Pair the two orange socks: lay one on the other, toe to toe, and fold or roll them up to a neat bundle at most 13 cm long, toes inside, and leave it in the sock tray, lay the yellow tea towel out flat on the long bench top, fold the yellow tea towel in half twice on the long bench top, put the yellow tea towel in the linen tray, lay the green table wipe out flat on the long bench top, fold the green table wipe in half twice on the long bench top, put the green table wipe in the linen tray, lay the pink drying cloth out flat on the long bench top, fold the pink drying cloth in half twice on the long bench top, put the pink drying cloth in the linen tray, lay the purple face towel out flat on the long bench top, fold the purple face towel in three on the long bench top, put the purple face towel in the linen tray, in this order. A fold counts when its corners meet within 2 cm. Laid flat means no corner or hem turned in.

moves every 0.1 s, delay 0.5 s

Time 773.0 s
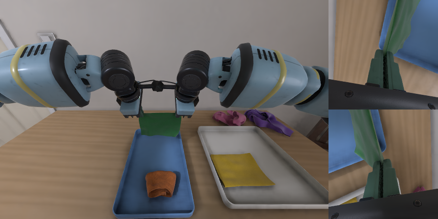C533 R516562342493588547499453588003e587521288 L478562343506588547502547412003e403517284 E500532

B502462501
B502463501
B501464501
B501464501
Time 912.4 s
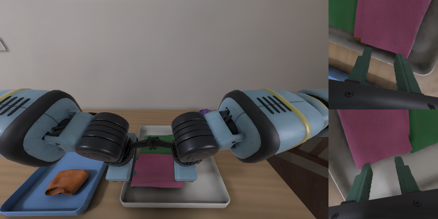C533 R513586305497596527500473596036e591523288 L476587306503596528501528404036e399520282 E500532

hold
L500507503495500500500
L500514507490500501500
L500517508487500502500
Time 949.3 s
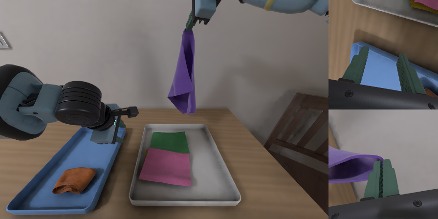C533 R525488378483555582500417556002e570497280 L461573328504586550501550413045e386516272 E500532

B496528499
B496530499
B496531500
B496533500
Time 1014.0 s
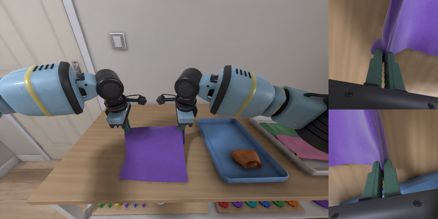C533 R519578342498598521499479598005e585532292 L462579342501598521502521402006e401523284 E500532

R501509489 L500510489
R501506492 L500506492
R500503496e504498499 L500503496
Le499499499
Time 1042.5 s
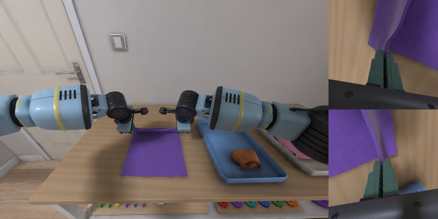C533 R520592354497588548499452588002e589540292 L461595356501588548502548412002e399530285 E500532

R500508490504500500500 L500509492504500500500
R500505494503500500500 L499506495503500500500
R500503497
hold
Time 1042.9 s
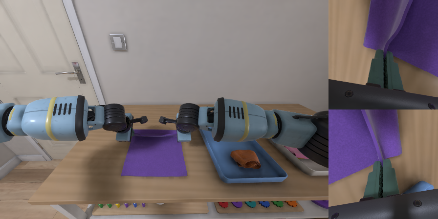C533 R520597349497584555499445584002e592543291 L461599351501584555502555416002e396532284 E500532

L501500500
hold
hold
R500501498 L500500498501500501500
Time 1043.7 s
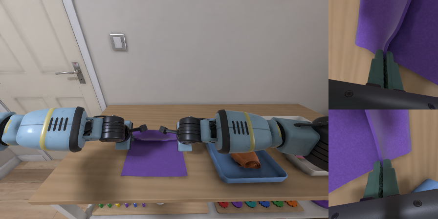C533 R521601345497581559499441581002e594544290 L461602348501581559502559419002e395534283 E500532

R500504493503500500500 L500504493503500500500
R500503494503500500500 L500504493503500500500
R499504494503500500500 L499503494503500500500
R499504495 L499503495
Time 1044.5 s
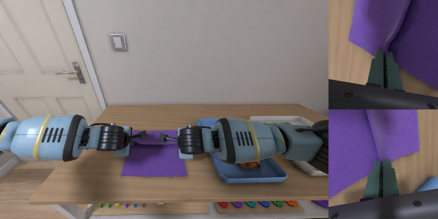C533 R521603340497577563499437577002e595547289 L461604343500577563502563423002e393536282 E500532

hold
R500499501499500500515 L500499501500500500514
R500498501498500500520 L500498501498500500519
R500497501497500500500 L500497501497500500500
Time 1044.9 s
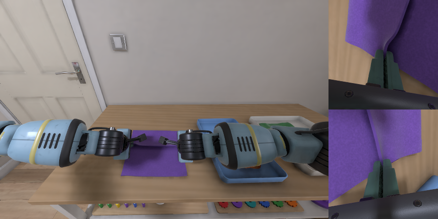C533 R521604339497576565499435576002e595548289 L461605342500577564502564423002e392537282 E500532

R501497499496500500523 L500498498496500500505
R503497496494500500500 L498498496494500500500
R506497494493500500528 L495498493493500500504
R509495494492500500500 L492496493492500500500
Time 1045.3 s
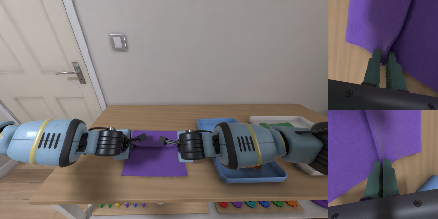C533 R521604339497578563499437578002e595547289 L461604343500578563502563422021e392536282 E500532

R511494494492500500500 L490494493491500500500
R508493494492500500500 L492492493492500500500
R505493494492500500506 L496492491492500500506e499490496
R503490493490500500500e500489500 L499490490490500500500
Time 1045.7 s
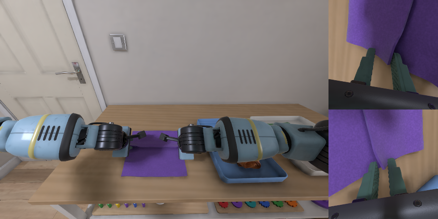C533 R522603337497582557499443582030e596546289 L460604341500582557502557418030e392535281 E500532

R502487492488500500500 L500487489488500500500
R499485492487500499500 L502485489488500500500
R497486494488500499504 L503485491488500500504
R497489495491500500500 L503489493490500500500
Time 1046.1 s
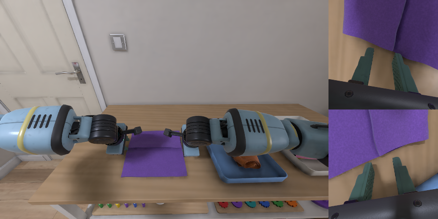C533 R525600335497588547499453588036e599543288 L457600337500589546502546411036e390531279 E500532

R498492497494500500500 L503492496494500499500
R498496499 L502496498497500500500
R499499500499500500500 L500499499499500500500e502496500
R500500500
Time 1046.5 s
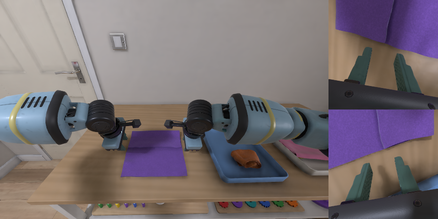C533 R525593331498595530499470595040e597538288 L457594333501595530502530405040e391527279 E500532

hold
B499500500
B490500501
B475500503
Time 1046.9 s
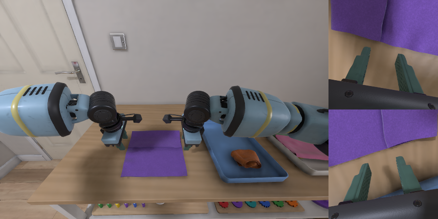C533 R524590330498597525498475597040e596537289 L458591331501597524502524403040e392525279 E500532

B462499505
B457499506
B462500506
B476500504
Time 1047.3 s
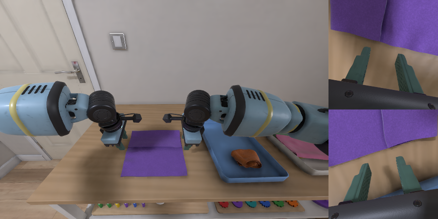C533 R524590330498597524499476597040e596537288 L458591331501597524502524403040e392524278 E500532

hold
hold
hold
hold
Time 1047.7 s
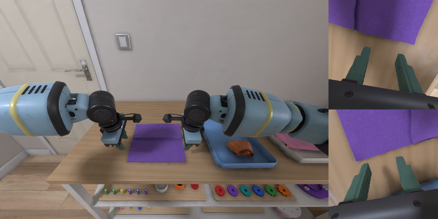C533 R524590331498597525498475597040e596537290 L458591332501597525502525403040e392525280 E500532

hold
hold
hold
R499505497495500500500 L508504497495500500500
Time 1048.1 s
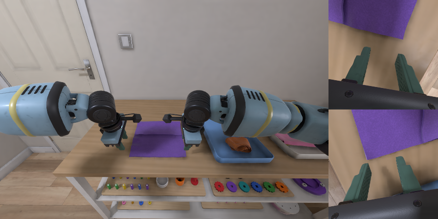C533 R524590330498597524499476597040e596537288 L458591331501597524502524403040e392524278 E500532

R497509493490501500500 L515508493490501500500
R496513492488501500500 L517511492488501500500
R496514491488501500495 L514513493488501500496
R497515491487501500500 L509515493487501500500
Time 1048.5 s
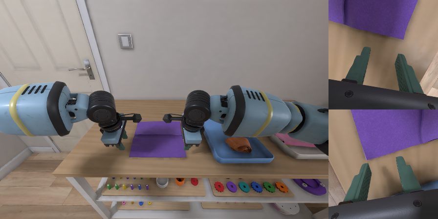C533 R524590330498597525499475597040e596537289 L458591331501597525502525403040e392525279 E500532

R498516492488501500500 L505516493487501500500
R499518494491500500500 L502517495492501500500
R500517497 L501518496496500500500
R500514498499500500500 L500514498
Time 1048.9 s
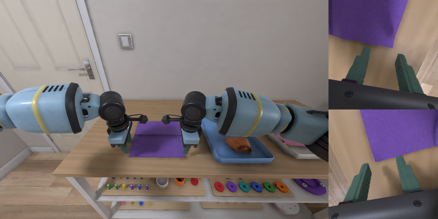C533 R523596327498600506500494600035e593540290 L465596328501600506501506400036e399527284 E500532

R500510499 L500509499
R500508500 L500507500e500500500
R499506500e498499501 L500507500
hold
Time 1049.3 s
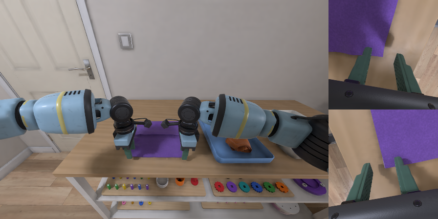C533 R523603325498600495500505600035e590545291 L466604326501600495500495400036e402532287 E500532

L500502499
R500503497 L500502496
R500503494 L500502492
R500503489 L499502489
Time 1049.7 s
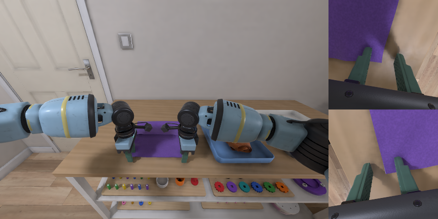C533 R522605324498600496501504600035e590546291 L466606326501600495500495400036e403533287 E500532

R500503486 L499502486
R501502484 L500502485
R501502484 L500502485
R501502485 L500502485
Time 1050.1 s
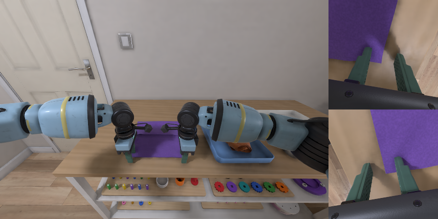C533 R522605324498600496500504600036e591546291 L466606324501600496500496400036e402533286 E500532

R500502485 L500502485
R501502485 L500502485
R501502485 L499502486e495497497
R501503485 L499503486500500500500
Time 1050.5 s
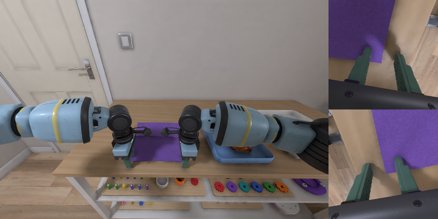C533 R522605318498600496500504600036e593546290 L466606318501600496500496400036e399532285 E500532

R500503484500500500500 L499503485
R500502484 L499502484
R500502485 L499502485500500500500
R500503489 L500502488
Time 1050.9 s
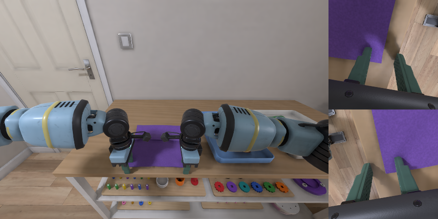C533 R523605312498600496500504600036e596546289 L466606313501600496500496400036e397532284 E500532

R500503492e500498500 L500502492
L500502496
hold
hold
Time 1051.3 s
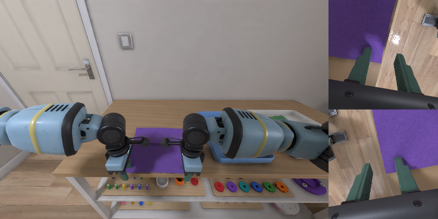C533 R522605306498600497500503600036e597546289 L466606307502600498500498400036e395531282 E500532

R500503497503500500500 L499502497502500500500
R501503496506500500500 L499503496506500500500
R501503497509500500500 L500503496509500500500e497495497
R501504498511500499500 L500503497511500500500
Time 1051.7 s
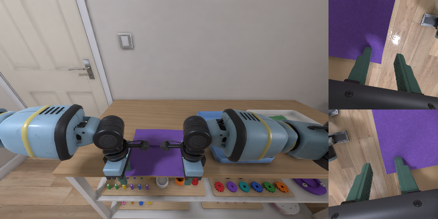C533 R522605304498600497500503600036e598545288 L466606305502600498500498400036e394531282 E500532

R500504499512500499500 L500503499512500500500
R500503500512500500500 L499503500513500500500
R500503500513500500500 L499503501513500500500
R500503501513500500500 L500503501513500500500
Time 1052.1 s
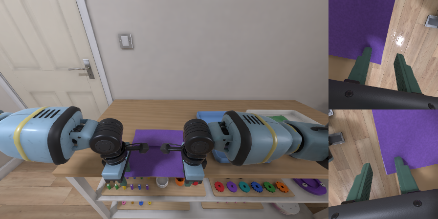C533 R522605303498600506500494600036e599545288 L466606304502600506500506400036e393530281 E500532

R500503501513500500500 L500503501513500500500
R500502502513500500494 L500502502512500500494
R500502502512500500500 L500502502512500500500
R501503501512500500500 L500503501513500500500e504504503
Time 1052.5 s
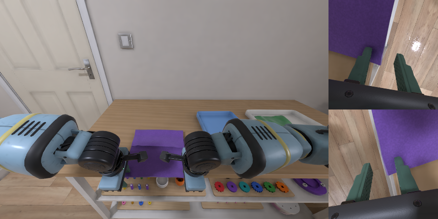C533 R522606303498597525500475597036e599544288 L466607304502597525500525403036e392529280 E500532

R501503502513500500500e495501502 L500502502513500500500
R500502502512500500500 L500502502512500500500e504507504
R500502503509500500500e495501501 L500503502509500500500
R501502501506500500500 L500503501506500500500
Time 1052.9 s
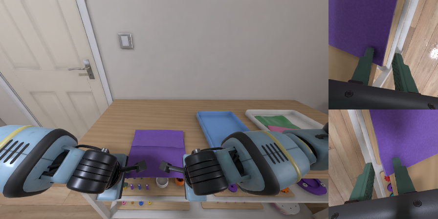C533 R522607304498590543500457590030e598545288 L466607304502590543500543410031e392531280 E500532

R500501501503500500500 L501501501
hold
hold
R500499501500500500494 L500500501500500500493
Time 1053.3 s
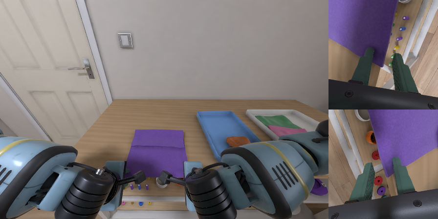C533 R522606304498581558500442581030e596545289 L466606305502581558500558419031e394531282 E500532

R500499502500500500488 L499499502500500500487
R500498503 L499498503
R501500502499500499493 L499500501499500500494
R501499502 L499499502
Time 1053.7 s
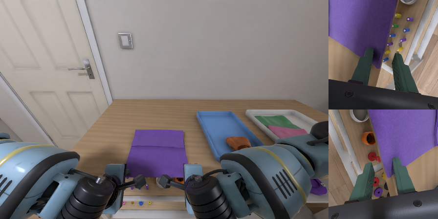C533 R523607304498580561500439580030e596546289 L466608305502580561500561420030e394533282 E500532

R500499502499500500496 L500499503499500501495
R501498502 L500498504
R501498503499500500495 L500497504499500500495
R500498503 L500497504
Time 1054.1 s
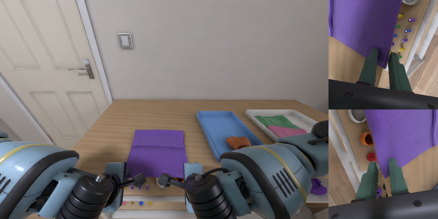C533 R523606306498579561500439579012e596546289 L466607306502579561501561421013e394532282 E500532

R500498503 L500498503
L500498502
R500499501
R500496500498500500500 L500496500499500500500
